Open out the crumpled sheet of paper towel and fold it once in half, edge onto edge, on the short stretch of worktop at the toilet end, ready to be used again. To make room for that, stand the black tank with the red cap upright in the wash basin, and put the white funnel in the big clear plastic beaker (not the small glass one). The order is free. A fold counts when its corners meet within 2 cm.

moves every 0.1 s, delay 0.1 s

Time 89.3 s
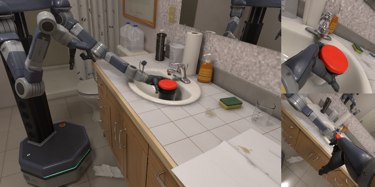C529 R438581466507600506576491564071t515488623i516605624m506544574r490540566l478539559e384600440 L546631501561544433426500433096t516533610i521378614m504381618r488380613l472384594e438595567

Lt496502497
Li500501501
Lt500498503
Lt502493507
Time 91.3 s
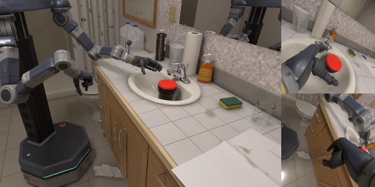C529 R431624474505600499532499595019t515523625i515570625m506544574r490540566l478539559e360613445 L523604510559544432424500435096t515519620i521389622m504388623r488387618l473394601e427606586

R496542528497484498500t500504499i500495499m499500500r500500499 L455480490501510500500t500491503i500514502m500513501r500511502l500510505
R497539532496484498500t501515496i501485496m500500498r500500498l501500498 L453484488501511501500t500486502i500510501m500512500r500510501l500509504
R498536535496485498500t500504499i500497499m501500500r500499500l501500500 L452486487501511501500i500511500m500511500r500513500l500509503
R498535536497485498500t501511498i501491498m501500498r500500499l500500499 L452487487501511500500t500492500i500511500m500512500r500512500l500508502e488506505
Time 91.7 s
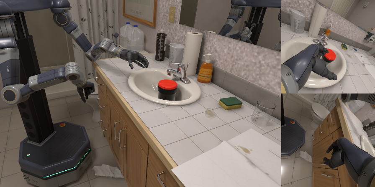C529 R430643487508600496507504600004t516533622i516560623m506543573r490540564l479539558e357616452 L503595505548545425416500446085t515504624i521405625m504405625r488402622l473406607e422609589

R498535537498485498500t499492503i499509503m500500502r500500502l500500501 L452487487500512500500t500489500i500504500m500505500r500511500e491504505
R499534537498486497500 L452488488501512501500t500494500i500504500m500505500r500505500
R499534537497486497500t499491502r500500501 L452490488501512501500t500494500m500503500r500503500
R498535536497485498500 L452493487500514500500t500495500i500502500m500502500e488505502
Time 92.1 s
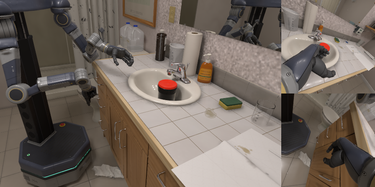C529 R430659503512599494485508599013t515527625i515567625m506543574r490540566l479539559e359617455 L482590499534547418408500462066t515494624i521413626m504413625r488414622l473413609e417612591

R498534536498485498500 L452495487500515500500t501479498i500509499m500505499e487505504
R499532534498487497500 L451497488500515500500t500494500i500502500m500502500e485505504
R499528530498488497500 L452499488500515500500t500504500i500499500m500500501
R499521523499491498500 L455500489500515500500m500498500
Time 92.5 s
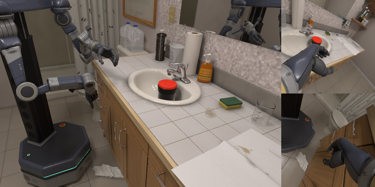C529 R429674518517598493465513593015t515525625i515568626m506543575r490540566l479539559e368615457 L460588493515547413402500483049t515482624i521419625m504417625r488415622l473413609e410614592

R499514515500494499500 L459501490500514500500m500499500
R500506507 L468501492500510500500e494501503
R500501502 L479500494500507501500e501499503
L489500497
